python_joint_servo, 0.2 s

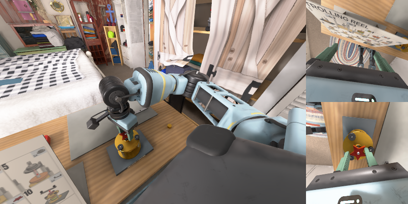R joints 110 37 -78 117 -91 100 -23, 433 -136 138, 1 0 -100, 98 22 1, 44. L joints 4 138 40 105 133 -86 40, 436 283 338, 0 0 -100, 0 -100 0, 110. Torso joints 407. Base. Head -42 39. Camera 177 -57 503, 58 -52 -63, -66 -75 0
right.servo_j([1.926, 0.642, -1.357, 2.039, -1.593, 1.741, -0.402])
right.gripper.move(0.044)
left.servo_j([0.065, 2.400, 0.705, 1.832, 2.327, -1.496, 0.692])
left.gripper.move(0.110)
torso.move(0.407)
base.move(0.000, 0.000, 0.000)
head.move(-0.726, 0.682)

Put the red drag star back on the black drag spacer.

right.servo_j([1.921, 0.646, -1.358, 2.046, -1.596, 1.735, -0.401])
right.gripper.move(0.034)
